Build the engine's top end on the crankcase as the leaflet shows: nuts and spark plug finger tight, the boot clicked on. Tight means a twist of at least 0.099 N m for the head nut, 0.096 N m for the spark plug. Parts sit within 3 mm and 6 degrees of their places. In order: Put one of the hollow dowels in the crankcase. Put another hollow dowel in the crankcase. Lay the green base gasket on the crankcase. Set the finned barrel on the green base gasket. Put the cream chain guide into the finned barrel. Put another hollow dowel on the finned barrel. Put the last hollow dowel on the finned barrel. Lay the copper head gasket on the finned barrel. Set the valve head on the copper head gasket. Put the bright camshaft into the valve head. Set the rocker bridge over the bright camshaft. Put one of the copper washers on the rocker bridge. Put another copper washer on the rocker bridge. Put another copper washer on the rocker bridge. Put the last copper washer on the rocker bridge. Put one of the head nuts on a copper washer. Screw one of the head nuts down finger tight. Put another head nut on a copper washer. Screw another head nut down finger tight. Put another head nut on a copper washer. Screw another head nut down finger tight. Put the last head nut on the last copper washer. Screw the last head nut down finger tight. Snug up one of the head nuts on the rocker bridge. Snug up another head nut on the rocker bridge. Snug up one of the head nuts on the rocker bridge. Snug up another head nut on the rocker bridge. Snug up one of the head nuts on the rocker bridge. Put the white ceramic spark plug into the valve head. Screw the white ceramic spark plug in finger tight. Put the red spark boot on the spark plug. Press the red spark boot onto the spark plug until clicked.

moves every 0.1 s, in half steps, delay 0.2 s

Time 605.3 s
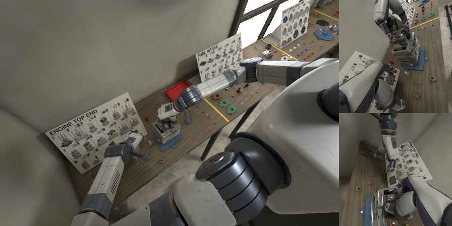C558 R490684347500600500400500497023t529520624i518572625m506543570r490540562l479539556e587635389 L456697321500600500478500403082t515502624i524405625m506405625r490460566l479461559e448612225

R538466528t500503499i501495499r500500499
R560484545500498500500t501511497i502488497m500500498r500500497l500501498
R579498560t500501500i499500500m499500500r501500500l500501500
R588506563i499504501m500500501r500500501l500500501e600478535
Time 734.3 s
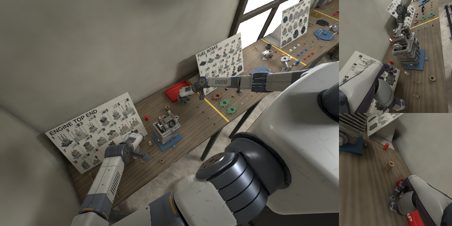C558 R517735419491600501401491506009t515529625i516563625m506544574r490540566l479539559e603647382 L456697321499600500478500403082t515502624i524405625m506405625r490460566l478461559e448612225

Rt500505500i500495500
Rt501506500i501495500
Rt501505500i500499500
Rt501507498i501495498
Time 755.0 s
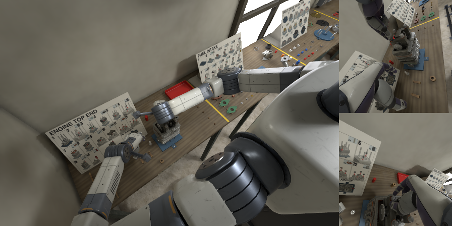C558 R481682357500600500489500599010t514530624i515563625m507545564r490543556l478542551e558632369 L456697321500600500478500403082t515502624i524405625m506405625r490460566l478461559e448612225

R500498500500478500500m499500505r500499505l500499504
R499498501500454500500l501499504
R500498503500426500500
R501498501500406500500m500500501r500500501e555472575
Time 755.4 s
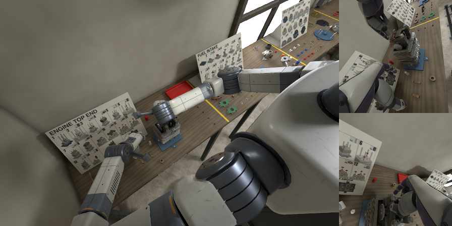C558 R481682357500600500485500599013t514527624i515566625m506543572r490540563l478540557e559632370 L456697321500600500478500403082t515502624i524405625m506405625r490460566l478461559e448612225

R504498502500394500500m500500501e562462582
R503498500499392499500e562458576
R503500500497390500500e558456566
R500498500497390500500e547448558
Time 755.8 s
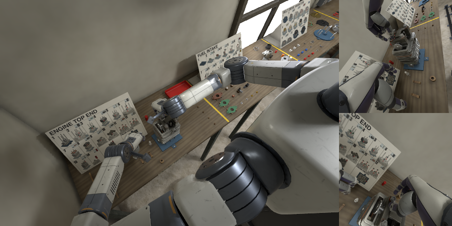C558 R481682357500600501434500576013t514527624i515566625m506543574r490540566l479539559e568627383 L456697321500600500478500403082t515502624i524405625m506405625r490460566l478461559e448612225

R500498500499392501500e533440549
R500498500499396501500e513434537
R499500501499408501500e498436524
R497498503499420501500e487450512
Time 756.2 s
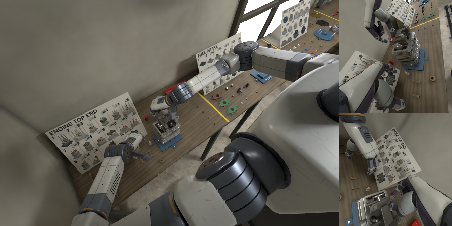C558 R481682357501600501401501514013t514527624i515566625m506543574r490540566l479539559e576618394 L456697321499600500478500403082t515502624i524405625m506405625r490460566l478461559e448612225

R499498501497428500500e484474501
R497498500497430500500
R497498500499430501500e488532481
R500500500499426501500e482550470
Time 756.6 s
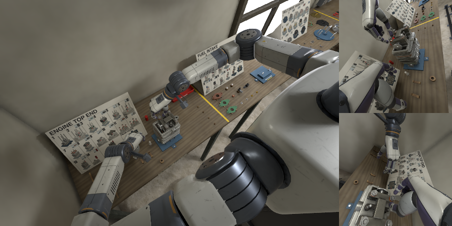C558 R481682357501600501409501459013t514527624i515566625m506543574r490540566l479539559e575608397 L456697321500600500478500403082t515502624i524405625m506405625r490460566l478461559e448612225

R500502500500414500500e463544461
R500500500500400500500e436524448
R499502499500392500500e414506436
R497500497500394500500e404490423
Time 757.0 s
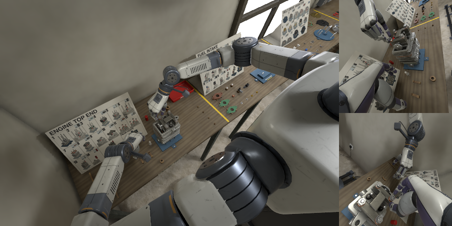C558 R481682358500600500438500421013t514527624i515566625m506543574r490540566l479539559e571615392 L456697321499600500478500403082t515502624i524405625m506405625r490460566l478461559e448612225

R497502497500408500500e410486423
R500500497500430500500e427484432
R503502500501458499500e454488455
Re479492478
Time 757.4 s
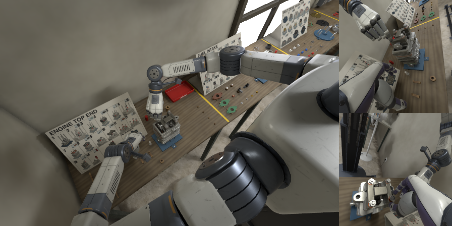C558 R481682357499600499501499400013t514527624i515566625m506543574r490540566l479539559e555615379 L456697321500600500478500403082t515502624i524405625m506405625r490460566l478461559e448612225

R501500504
hold
hold
hold
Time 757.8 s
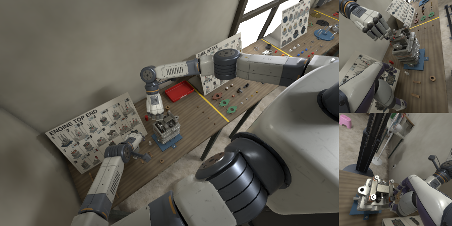C558 R481682357500600499519500402013t514527624i515566625m506543574r490540566l479539559e549613374 L456697321500600500478500403082t515502624i524405625m506405625r490460566l478461559e448612225

Rt500504500i500496500
Rt501504500
R500500500t501504500i501495500
Rt500504500i500495500
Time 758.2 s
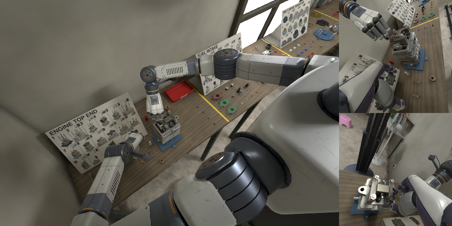C558 R481682357500600500519500402013t514527624i515566625m506543574r490540566l479539559e549613374 L456697321500600500478500403082t515502624i524405625m506405625r490460566l478461559e448612225

Ri500495500
Rt500503500i501495500
Rt500503500i500499500
Rt500499500i500498499
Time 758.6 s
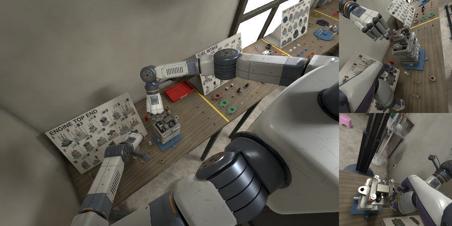C558 R481682357500600500519500402004t515533624i516560626m506544574r490540566l479539559e549613374 L456697321500600500478500403082t515502624i524405625m506405625r490460566l478461559e448612225

Rt501505498i501493497m500500499
Rt501511496i502487495m500500497r500500497l500500498
Rt502515495i503484494l501500497
R500500500500516500500m500500497r500500497
R500502503500538500500t501514496m500500497r500500497l501501497
R500502503500568500500i502486495m500500497
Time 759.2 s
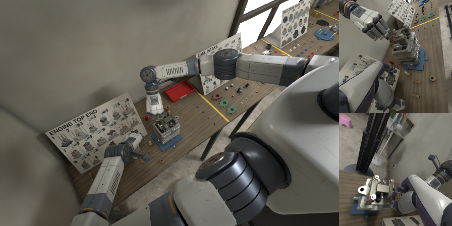C558 R481682357500600500519500402001t515535624i516558625m506544572r490540563l479539557e549613374 L456697321500600500478500403082t515502624i524405625m506405625r490460566l478461559e448612225

R501502504500592500500m500500497r500500497l500500498e589516578
R503502503500608500500m500500497r500501497l500500498e599508580
R501502504500608503500e589496570
R500502503499600501500m500500497r500501497l500501498
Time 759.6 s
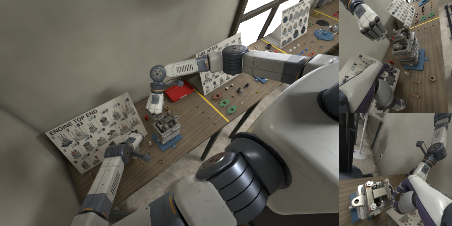C558 R481682357501600501472501404001t515535624i516558625m506544568r490540560l479539554e560616384 L456697321500600500478500403082t515502624i524405625m506405625r490460566l478461559e448612225

R501502501499588501500
R500502500499582501500t502513495i502484494m500500497r500501498e536486526
R500502500500580500500t503513495m500501498l500501499e537520509
R500502500500580500500e537564490
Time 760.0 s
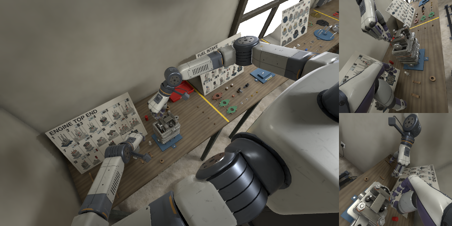C558 R481682357500600500421501439001t514536624i516558625m506544565r490541557l479540552e573614394 L456697321500600500478500403082t515502624i524405625m506405625r490460566l478461559e448612225

R501502501500586500500e532580475
R501502501501594501500
R501502499501602501500
R501502499500608500500t502513496r500501499l500501500
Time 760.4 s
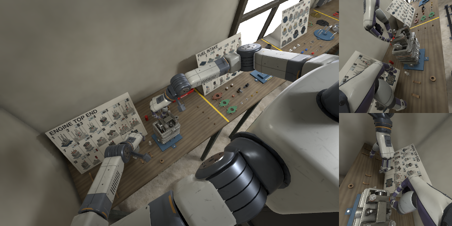C558 R481682357500600500401500488001t515535623i516557625m506545563r490542556l478541551e580622394 L456697321500600500478500403082t515502624i524405625m506405625r490460566l478461559e448612225

R500502497500610500500e457544444
R500502497501610499500e441530438
R500502497503610497500e431520433
R502502496500610497500e421504435
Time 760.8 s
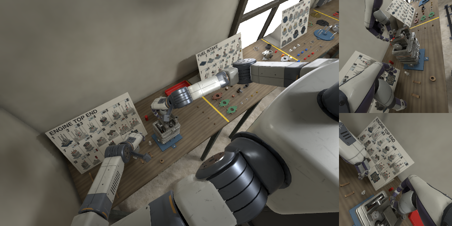C558 R481682357499600499416500555002t515535624i516557625m506545563r490543556l478542551e578633385 L456697321499600500478500403082t515502624i524405625m506405625r490460566l478461559e448612225

R500502497500602497500t503514495i502486495e421484446
R500502497500584497500e432476457
R500500497500560497500e450484465
R500500497500532497500
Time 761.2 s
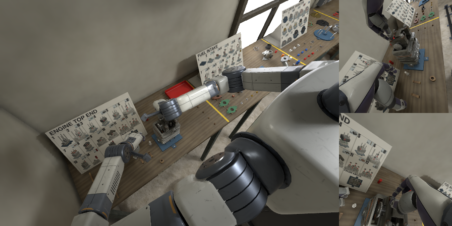C558 R481682357499600499463500593002t514535624i516557625m506545563r490543556l478542551e564634374 L456697321500600500478500403082t515502624i524405625m506405625r490460566l478461559e448612225

hold
R500502497
hold
Rt503512496i502488495
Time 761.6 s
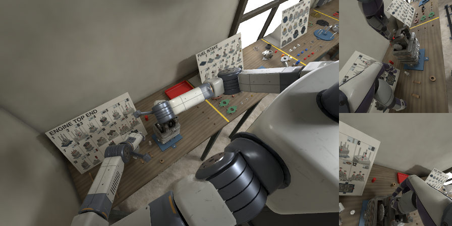C558 R481682357499600500490500599001t514535624i516557625m506545563r490543556l478542551e558632370 L456697321500600500478500403082t515502624i524405625m506405625r490460566l478461559e448612225

Rt501505499i501495499
Rt500499500i500501500
Rt500497500i500502500
Rt500495500i499504499
Rt500493500i499507499m500498503r500499504l501498502
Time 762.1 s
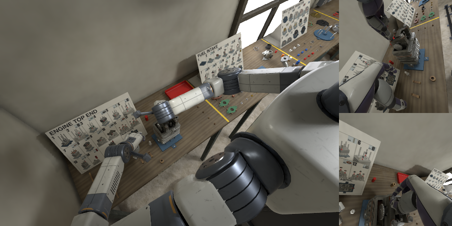C558 R481682357500600500489500599003t514534624i516559626m506545563r490543556l478542551e558632370 L456697321499600500478500403082t515502624i524405625m506405625r490460566l478461559e448612225

Rt500495501i499508500m500499503r500499503l500499503
Ri500504500m500499507r500498507l501498505
Rm500500506r500499504l500499504
R499498501500484500500t501500500m500500504
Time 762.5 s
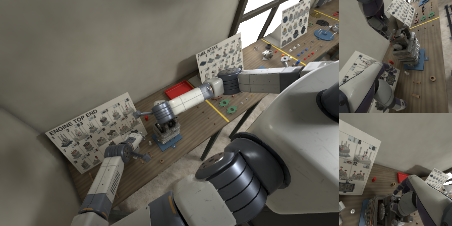C558 R481682357500600500489500599013t514527624i515567625m506544566r490542559l478541553e558632370 L456697321500600500478500403082t515502624i524405625m506405625r490460566l478461559e448612225

R499496501500462500500i500499500m500500502r500500502l500500502
R500496503501434501500m500500502r500499503
R501498504500412500500m500500502r500500502l500500502e552474572
R503500503500396500500m500500502r500500502l501499502e560464581
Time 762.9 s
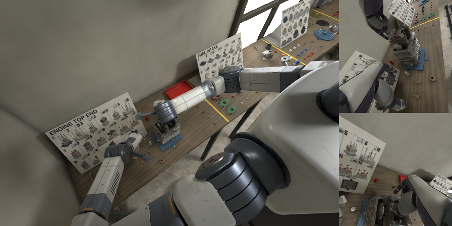C558 R481682357500600500479500598013t515527624i515567625m506543571r490541563l478540557e560632372 L456697321500600500478500403082t515502624i524405625m506405625r490460566l478461559e448612225

R501498501500390500500m500500502e562456579
R501500499499390501500e559456568
R499500499499392501500e551450559
R499500499499392501500
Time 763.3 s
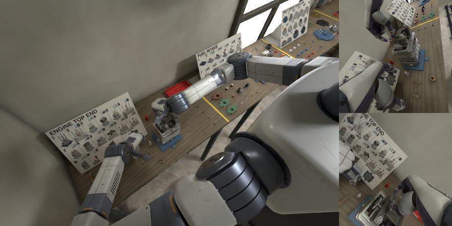C558 R481682357501600501420500560013t515527624i515567625m507543574r490540566l479539559e570626386 L456697321500600500478500403082t515502624i524405625m506405625r490460566l478461559e448612225

R499500499497392500500
R499498501497402500500
R497498503499416501500
R497498503499428501500
